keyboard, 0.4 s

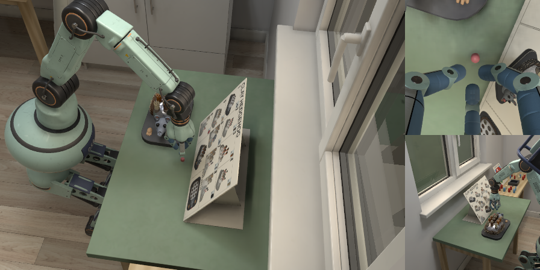R -50 1137 856, 0 100 1, 93 1 -38, 18, tips 0 -17 147, 14 8 146, -14 8 146. Base. Camera 1210, 2 78 63, 100 -2 0

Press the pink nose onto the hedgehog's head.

> d5 f30 s9 q1 z7 index 1 0 0 middle -1 0 0
